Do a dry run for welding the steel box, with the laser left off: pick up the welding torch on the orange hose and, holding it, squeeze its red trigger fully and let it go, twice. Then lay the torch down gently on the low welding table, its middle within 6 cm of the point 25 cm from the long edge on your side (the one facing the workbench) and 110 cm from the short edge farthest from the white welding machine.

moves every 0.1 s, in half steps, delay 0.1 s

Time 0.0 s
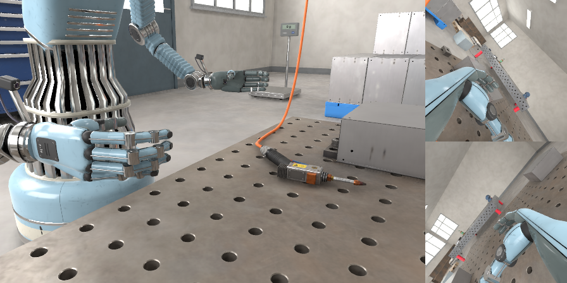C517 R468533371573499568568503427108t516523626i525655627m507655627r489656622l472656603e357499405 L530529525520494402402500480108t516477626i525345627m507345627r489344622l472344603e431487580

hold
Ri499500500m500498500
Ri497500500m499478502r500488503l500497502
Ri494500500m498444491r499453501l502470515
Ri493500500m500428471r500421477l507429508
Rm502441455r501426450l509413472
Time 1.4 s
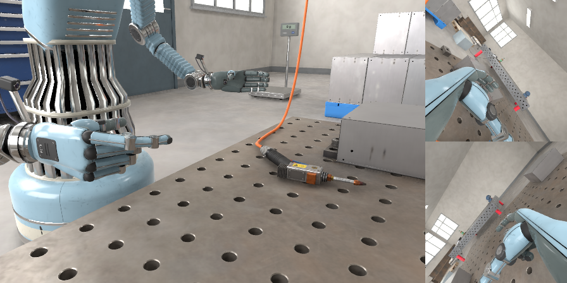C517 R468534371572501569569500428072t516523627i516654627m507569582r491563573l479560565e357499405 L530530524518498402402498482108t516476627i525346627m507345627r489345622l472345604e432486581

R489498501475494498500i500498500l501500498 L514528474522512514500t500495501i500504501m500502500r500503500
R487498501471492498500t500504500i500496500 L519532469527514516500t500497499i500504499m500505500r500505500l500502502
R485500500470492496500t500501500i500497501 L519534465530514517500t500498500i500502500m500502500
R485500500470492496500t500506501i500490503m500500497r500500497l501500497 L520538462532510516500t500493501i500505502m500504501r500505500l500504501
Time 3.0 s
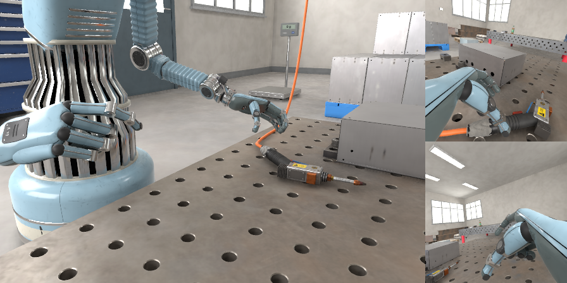C517 R457536372561551561579451463044t516539629i517632628m507568580r491563570l480561561e357497402 L544566493515570430403498478078t516459628i525365628m506363627r489363622l472360607e438510551

Rt500498498i500509499r500500502 Lt500502500i500499500m500501500e523486531
Rr500501502 Lt500500499e529486533
Lt500500499i500498500e535484537
Lt500499500e540480539
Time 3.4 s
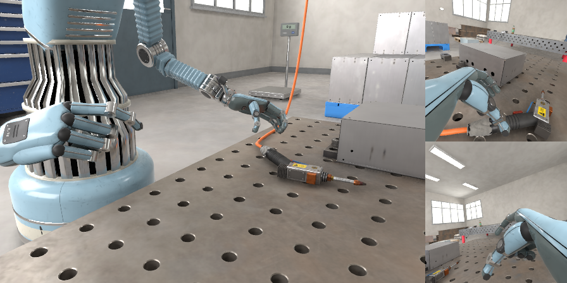C517 R457536372561550562579451463050t516538627i517640627m507569582r491563571l480560562e358497402 L544566493515569430403499477077t516458627i525364628m506364627r489363622l472360607e444507558

R496498500493498499500t500501500i500497500m500500499 L505510491504496494500t500499500i500501500m500501500r500503500l500502500e520500500
R490498502479496499500t500504501i500493501m500500497r500500498l500500498 L512528473511492482500t500496501i500504500m500503500e478538424
R490502502475494498500t500502500i500497500m500500499r499500500l501500500 L509538463516490477500t500498500i500501500m500501500r500503500l500503500e461550388
R490502502479494499500t500506501i500493501m500499497r500500498l501500498 L505536469516492482500t500492501i500505500m500503500r500502500e478534411
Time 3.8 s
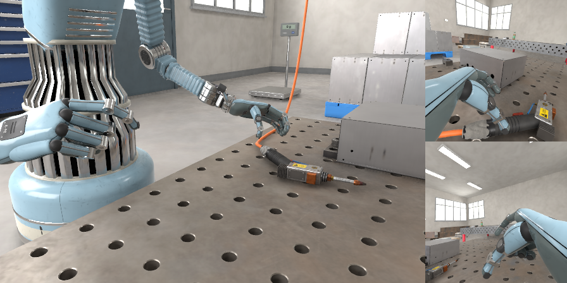C517 R456536372559557557579446471046t516540628i517635628m507569580r491563570l479560561e357497401 L547571489527572436404511473072t516455628i525366628m506366627r489366622l472363607e443512547

R495498503488496499500t500501500i500502500m500500501r500500501l501500501 L503522479510494489500t500499500i500501500m500501500e498516453
R498498501496498500500 Lt500494500i500506500m500504500e503504483
R500498500497500499500t500498499 L499502498t500503499i500499500m500501500
Li500499500
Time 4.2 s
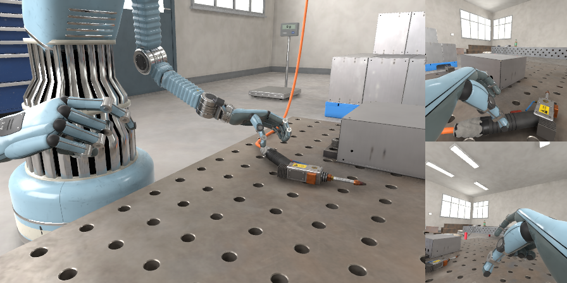C517 R455536372559560554579444476046t516541627i517637628m507569581r491563571l480560562e357496401 L547574486532573440406517471065t516451628i525370628m506369627r489367622l472364607e443514541

L500500500m500499500
L503502496503500501500t500501500i500500499m501500500r500501500l500501499
R500500500 L505510491511498506500i500501500m500501500e516502497
L508518488520496510500t500499500r500502500l500502500e527502496
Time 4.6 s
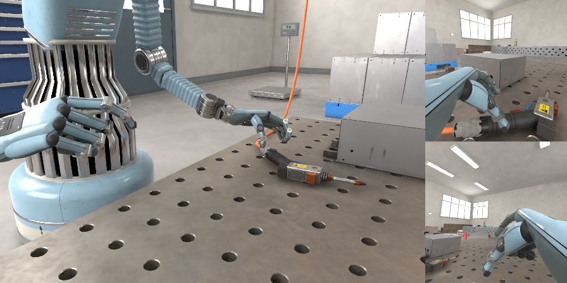C517 R455536372559560554579444476045t517542627i517637628m507569581r491563571l480560562e357496401 L548575486531576443406517471069t516454628i525369627m507368627r489367622l472365606e444514540

L512522483524496513500t500496500i500502500
L511526482526496514500t500498500i500501500r500503500l500503500
L511526482526496514500t500494500i500505500m500503500l500502500
L509524482525496515500t500498500i500501500m500501500r500503500l500502500
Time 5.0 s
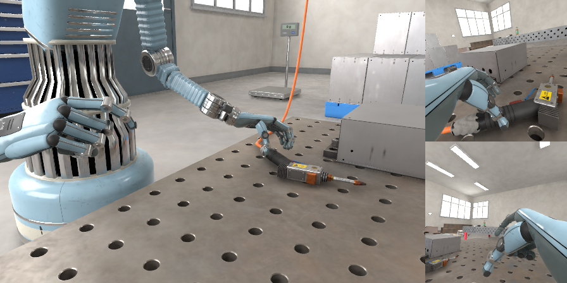C517 R455536372559560554579444476045t517542627i517637628m507569581r491563571l480560562e357496401 L550581483524588460405513471064t517450628i525371627m506370627r489370622l472368606e451515535

L506524489522498514500t500494500i500504500m500502500
L504524494518498511500t500499500i500501500r500502500l500502500
L503524496518498509500t500497500i500503500m500502500
L503522496516500510500t499500500i500501500m500501500r500502500l500502500
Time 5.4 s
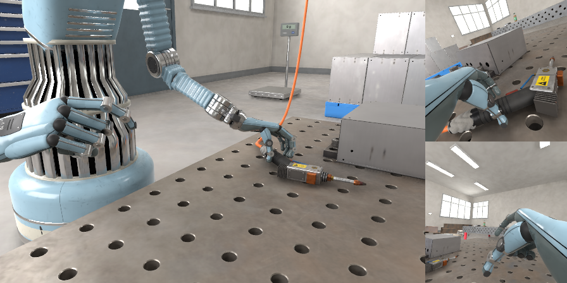C517 R455536372559560554579444476045t517542627i517637628m507569581r491563571l480560562e357496401 L551587481517595475405509470057t517446628i525374627m506372627r489373622l472370606e456516529

L503520496513500509500t500501500m500503500
L501514497510498507500t500501500l500501500
Lt500501500
L498504501501500502500
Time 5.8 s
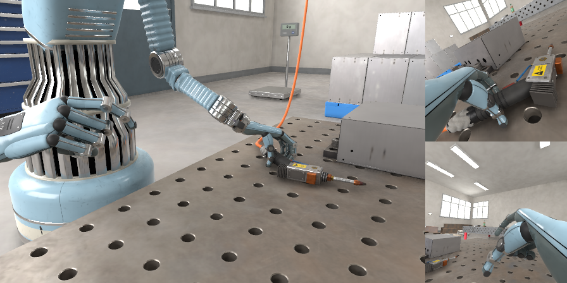C517 R455536372559560554579444476045t517542627i517637628m507569581r491563571l480560562e357496401 L551590481512598481405506470055t516446628i525375627m506374627r489374622l472371606e459516526

hold
Lt500489499i500512500m500512500r500512500l500512500
hold
Lt500488499i500512500m500512500r500512500l500512500
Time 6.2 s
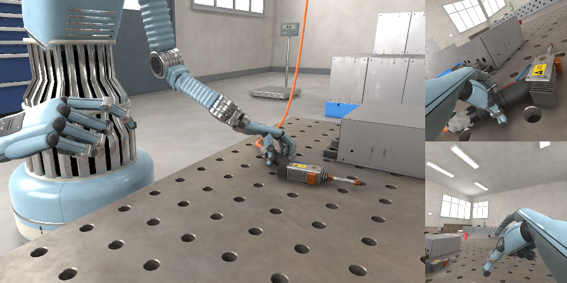C517 R455536372559560554579444476045t517542627i517637628m507569581r491563571l480560562e357496401 L551590481511598482405505471040t516440627i525384627m506384627r489383622l472381606e459516526

Lt500502500i500512500m500512500r500512500l500512500
L502504499506500504500t500493499i500504499m500501499r500501500l500501500
L501504497518498511500t501483498i499507498m500502499r500502500l500501500
L500504496527498516500t501474496i498510497m500503498r500503499
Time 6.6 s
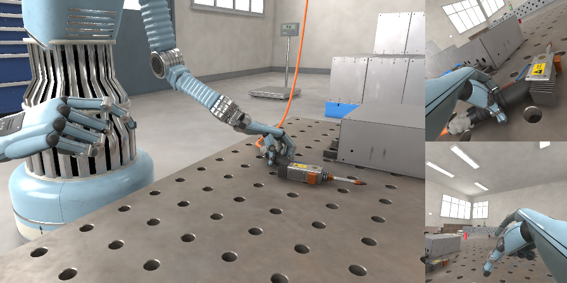C517 R455536372559560554579444476045t517542627i517637628m507569581r491563571l480560562e357496401 L551590481508599488404504471035t516438627i525386627m506387627r489386623l472385606e461516524

L502504495530498517500i498513498r500503499e538494469
L501502497524498513500t501479496i499516497m500508499r500504499
Lt501482496m500509498l501502500
hold
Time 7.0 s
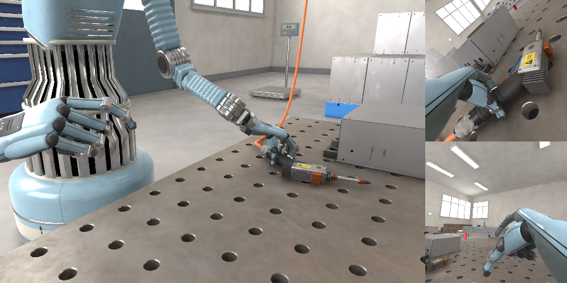C517 R455536372559560554579444476045t517542627i517637628m507569581r491563571l480560562e357497401 L551590481500600504404501471029t516431627i525386627m507386627r489384623l472386606e466515519

L499504503502498504500
hold
hold
R509500509499500503500 L498502505490498498500
